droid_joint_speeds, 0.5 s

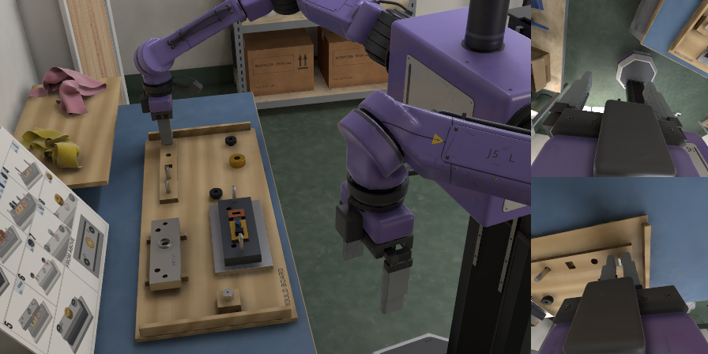R joints 121 66 33 74 -46 -80 33, 509 -543 46, 0 0 -100, -22 -98 0, 17. L joints 154 66 46 120 -24 -116 84, 401 286 269, 0 0 -100, 0 -100 0, 94. Torso joints 731. Base. Camera 707 806 837, -26 -78 -57, -94 35 -5

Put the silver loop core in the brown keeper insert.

[0.00, 0.00, 0.00, 0.01, -0.01, 0.00, 0.00, 1.00, 0.00, 0.00, 0.00, 0.00, 0.00, 0.00, 0.00, 0.00, 0.000, 0.000, 0.000, 0.000]
